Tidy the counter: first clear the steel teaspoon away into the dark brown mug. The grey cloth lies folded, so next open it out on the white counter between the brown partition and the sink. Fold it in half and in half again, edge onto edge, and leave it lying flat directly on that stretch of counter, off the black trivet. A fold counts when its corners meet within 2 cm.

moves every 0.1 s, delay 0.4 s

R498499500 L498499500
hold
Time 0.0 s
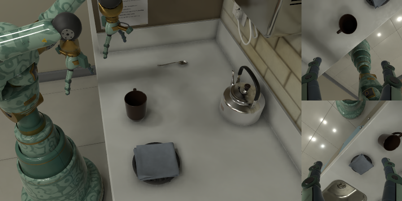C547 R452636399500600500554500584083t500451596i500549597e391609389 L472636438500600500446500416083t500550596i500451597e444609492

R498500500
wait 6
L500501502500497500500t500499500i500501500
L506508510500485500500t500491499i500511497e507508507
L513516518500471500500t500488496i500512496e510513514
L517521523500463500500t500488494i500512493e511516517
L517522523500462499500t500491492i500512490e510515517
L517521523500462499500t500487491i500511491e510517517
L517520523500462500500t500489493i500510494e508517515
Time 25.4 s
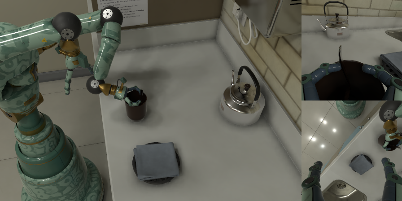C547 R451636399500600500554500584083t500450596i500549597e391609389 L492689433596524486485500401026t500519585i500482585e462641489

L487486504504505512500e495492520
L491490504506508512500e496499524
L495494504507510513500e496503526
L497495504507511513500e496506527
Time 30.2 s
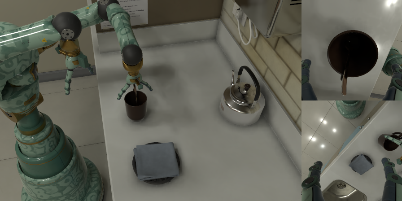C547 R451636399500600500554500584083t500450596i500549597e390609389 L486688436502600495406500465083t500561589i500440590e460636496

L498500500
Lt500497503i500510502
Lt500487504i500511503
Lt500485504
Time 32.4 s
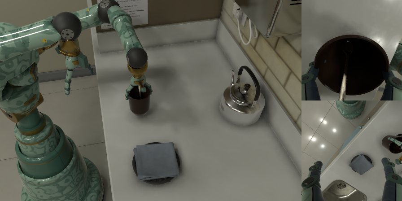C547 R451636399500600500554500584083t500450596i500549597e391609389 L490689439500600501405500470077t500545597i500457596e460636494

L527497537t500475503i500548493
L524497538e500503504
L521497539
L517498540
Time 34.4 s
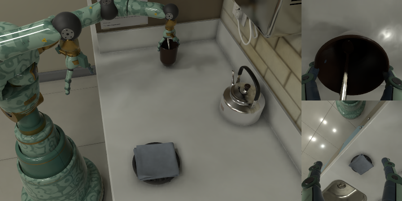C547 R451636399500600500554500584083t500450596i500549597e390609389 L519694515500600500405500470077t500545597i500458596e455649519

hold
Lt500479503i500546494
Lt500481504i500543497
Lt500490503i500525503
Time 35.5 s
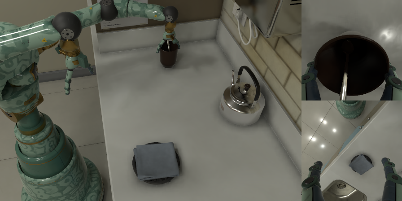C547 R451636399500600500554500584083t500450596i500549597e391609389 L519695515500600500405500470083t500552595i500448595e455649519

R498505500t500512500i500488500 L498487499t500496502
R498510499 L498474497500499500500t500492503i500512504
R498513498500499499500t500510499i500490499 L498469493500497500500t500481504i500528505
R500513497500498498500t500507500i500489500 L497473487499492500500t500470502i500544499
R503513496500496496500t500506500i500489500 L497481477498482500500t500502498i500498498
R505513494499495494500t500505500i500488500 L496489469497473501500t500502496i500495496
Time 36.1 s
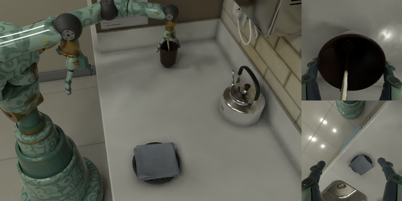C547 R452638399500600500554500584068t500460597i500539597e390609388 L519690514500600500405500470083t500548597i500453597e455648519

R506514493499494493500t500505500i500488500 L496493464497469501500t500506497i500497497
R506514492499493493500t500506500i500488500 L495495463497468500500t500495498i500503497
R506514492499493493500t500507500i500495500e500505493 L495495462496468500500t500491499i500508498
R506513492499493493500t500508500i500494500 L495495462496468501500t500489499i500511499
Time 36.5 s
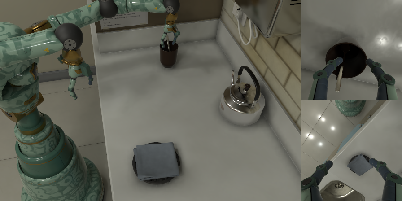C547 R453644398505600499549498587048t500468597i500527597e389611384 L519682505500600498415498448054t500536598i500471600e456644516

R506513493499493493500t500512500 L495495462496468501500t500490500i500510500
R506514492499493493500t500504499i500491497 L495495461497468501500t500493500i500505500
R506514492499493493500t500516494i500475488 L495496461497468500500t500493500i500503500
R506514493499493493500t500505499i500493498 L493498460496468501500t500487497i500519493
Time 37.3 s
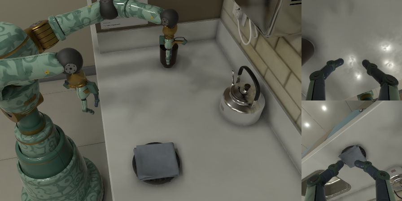C547 R461657391525597500529492595001t500489593i500501591e388616376 L517679473504599489491489401020t500517596i500486596e459641507

R505514494498495494500 L486506453494472508500e505501472
R505514494498495494500 L485508452494472508500
R505514494498495494500i500501500 L484510451493472508500
R505514494497495495500 L483510451493472508500
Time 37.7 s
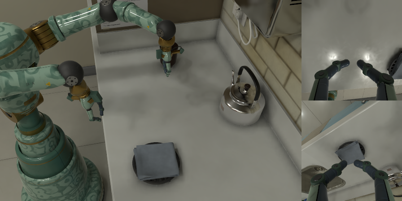C547 R464663389533594501520492598015t500486596i500512597e388619373 L513681454503599483535483408015t500514596i500489596e460639498

R505514494497495495500e503508497 L483510451493472509500
R505514494498495494500e502507497 L483510451494472509500
R505514494498495494500 L483510451494472508500
R504514494498495494500 L483510451494472508500
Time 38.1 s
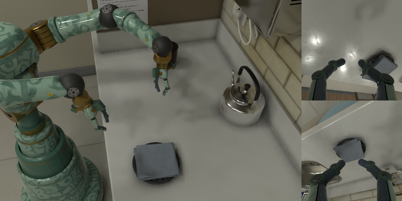C547 R467669386541591500512494599018t500485596i500515597e388623370 L508685432500597474571482432019t500515596i500485597e462640488

R505514494498495494500 L483510451493472508500
R505514494498495495500 L483510451493472508500
R505514494497495495500 L483510452493472508500
R505513495498495495500 L484509455494474508500
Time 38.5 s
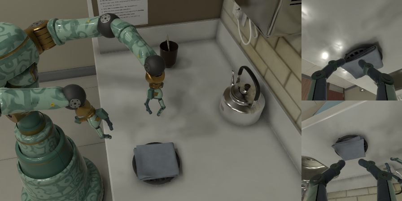C547 R470675384547588501505496600019t500485596i500515597e388624369 L502689414500594466592487463019t500515596i500485597e462642479

R502508497499497496500 L489506472496483505500
R500502499
hold
hold
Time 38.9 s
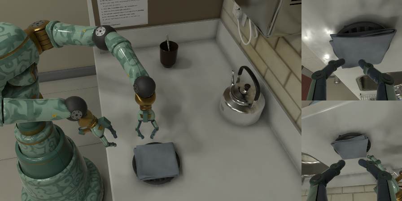C547 R473681381554584502498499600019t500485596i500515597e389629367 L496694392504591458600497503019t500515596i500485597e459645465

hold
hold
R498499502 L498499502
L498499503
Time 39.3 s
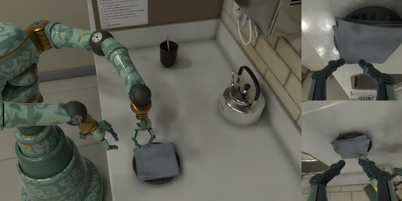C547 R474682380556583503496500600019t500485596i500515597e389631366 L495695387506590456599500513019t500515596i500485597e458647459

R498499501
L499499502
hold
hold
L495515502
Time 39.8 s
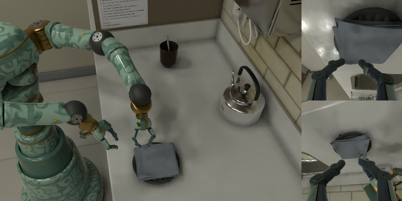C547 R473682381556583503496500600019t500485596i500515597e389630366 L495695388506590456599500513019t500515596i500485597e458646459

L493529503e501511498
L494529503
L496521502
L498512502
hold
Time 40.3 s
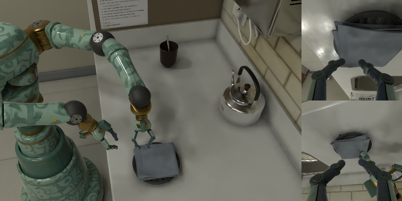C547 R473682380556583503496500600019t500485596i500515597e389630366 L494701388506590456599500513019t500515596i500485597e458648460

hold
hold
L498500501
hold
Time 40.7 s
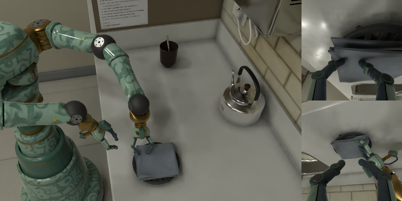C547 R473682381556583503496500600019t500485596i500515597e389630366 L493707388506590456599500513019t500515596i500485597e458651459

L498501501
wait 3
L499501501t500495500i500504500
hold
Lt500495500
Lt500495500i500504501
Lt500495500
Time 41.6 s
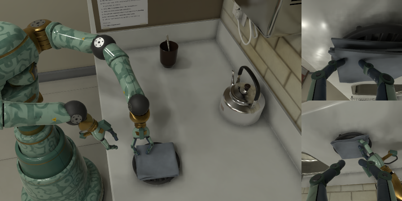C547 R473682381556583503496500600019t500485596i500515597e389630366 L493708388506590456599500513018t500515596i500486596e458651459

Lt500494500i500504501
Lt500494500i500505500
Lt500494500i500506500
Lt500494500i500506500
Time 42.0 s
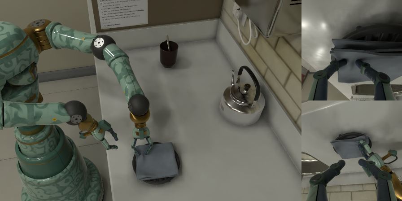C547 R473682380556583503496500600019t500485596i500515597e389630366 L493708388506590456599500513010t500509597i500489597e458651459

Lt500493499i500506499
Lt500492496i500510496
Lt500487492i500519490
Lt500483489i500525485
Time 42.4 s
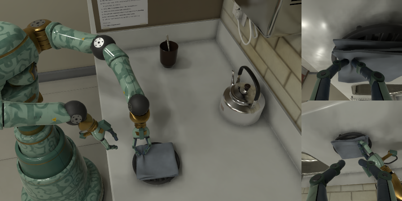C547 R473682380556583503496500600019t500485596i500515597e389630366 L493708388506590456599500513002t500504598i500491597e458651459

hold
Li500524486
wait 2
R500500502 L501493501498500499500
R501502502 L503485499496500498500
R504504503 L508480496493500496500
R505506504 L512480494489500494500
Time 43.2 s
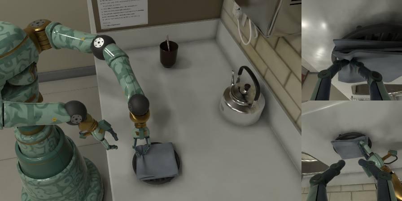C547 R473682380556583503496500600019t500485596i500515597e389630366 L493708388506590456599500513000t500503597i500492597e458651459

R507508506 L516482492486500493500
R509511507 L518485490485500493500
R512513507 L520491489485500492500
R514516508 L520496489486500492500
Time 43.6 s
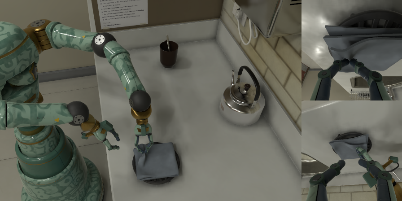C547 R475684381556583503496500600019t500485596i500515597e391631367 L497701386511584447599496513000t500503597i500492597e459649461

R519521510 L514499493490500494500
R522524512 L506500497495500497500
R514516509499499500500 L501500500498500499500
R504505504
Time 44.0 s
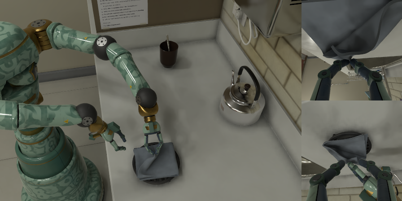C547 R481690384556583503496500600019t500485596i500515597e397636370 L506697381519570431598488515000t500503597i500492597e459655460

R499500501500500500500
hold
hold
hold
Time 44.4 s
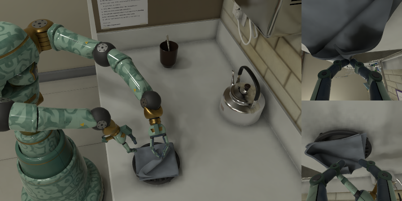C547 R487697388556583502495500600019t500485596i500515597e403642375 L509697380521566428598486516000t500503597i500492597e458658459

hold
L496498501
hold
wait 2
R507512500
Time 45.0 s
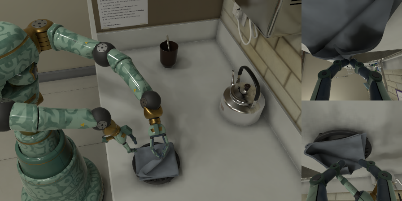C547 R487697388556583503495500600019t500485596i500515597e403642375 L509697380521566428598486515000t500503597i500492597e458658459

R516524500
R513526500e514525515
R505520500
R500510500
hold
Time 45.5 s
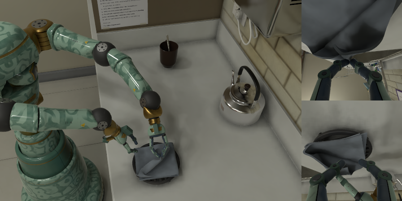C547 R489699387556583503495500600019t500485596i500515597e405644376 L509697380521566428598486516000t500503597i500492597e458658459

hold
hold
hold
hold
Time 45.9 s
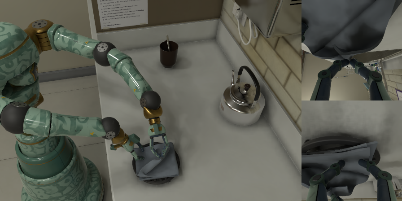C547 R493708387556583503495500600019t500485596i500515597e409652380 L509697380521566428598486516000t500503597i500492597e458658459

R497499501
hold
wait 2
R498500500
R498501500
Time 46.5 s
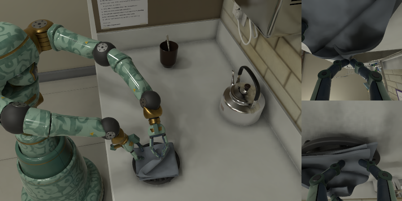C547 R493708387556583503495500600019t500485596i500515597e409651380 L509697380521566428598486516000t500503597i500492597e458658459

hold
R498501501
R498502501
hold
Rt500505500i500496500
hold
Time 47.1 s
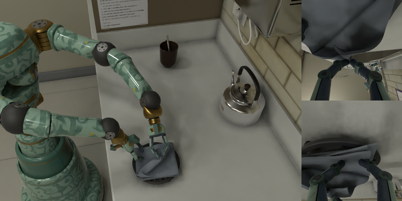C547 R493708387556583503495500600019t500485596i500515597e409652380 L509697380521566428598486516000t500503597i500492597e458658459

Rt500505500i500496500
R498502500t500505500i500496500
Rt500505500i500496501
Rt500506500
Rt500506499i500495500
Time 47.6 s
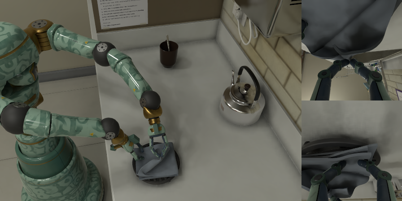C547 R493708387556583503495500600013t500489597i500512596e409652380 L509697380521566428598486516000t500503597i500492597e458658459

Rt500506500i500494500
Rt500506499i500494499
R497501501t500506500i500494500
Rt500506499i500498499
